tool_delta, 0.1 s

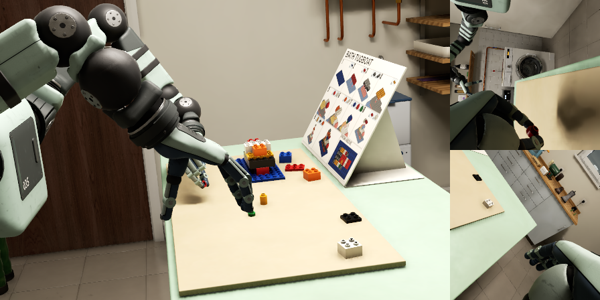R -49 276 737, 0 100 0, 97 0 23, 81, tips 13 -10 103, 18 89 104, 3 89 105, -11 90 102. L -86 435 1309, 44 83 -35, 36 19 91, 4, tips 13 -27 104, 13 -50 105, 6 -37 53, -8 -35 47. Base. Camera 490, -2 27 96, 100 8 0

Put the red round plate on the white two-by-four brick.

L497500500500511485496t501491497i501509497m500500500r500500500
